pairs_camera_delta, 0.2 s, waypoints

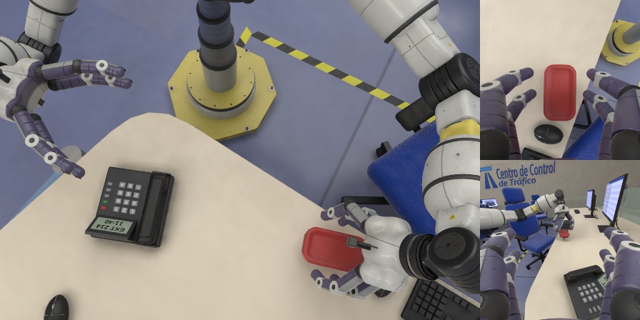R -323 -86 777, 92 38 -4, -38 90 -21, 202, tips 29 -117 235, 29 116 235, -29 116 235, -29 -116 235. L 235 222 887, -43 16 89, 22 -94 27, 123, tips 29 74 235, 29 -74 235, -29 -74 235, -29 74 235. Camera 1031, 0 -29 -96

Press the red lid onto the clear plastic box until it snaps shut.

R: position x=+0 y=+0 z=+0 | L: position x=+0 y=-15 z=-42 rotation rx=+0.1 ry=+0.1 rz=+0.0 grip=+1 thumb thumb_x=+0 thumb_y=+0 thumb_z=+0 index index_x=+0 index_y=+0 index_z=+0 middle middle_x=+0 middle_y=+0 middle_z=+0 ring ring_x=+0 ring_y=-1 ring_z=+0
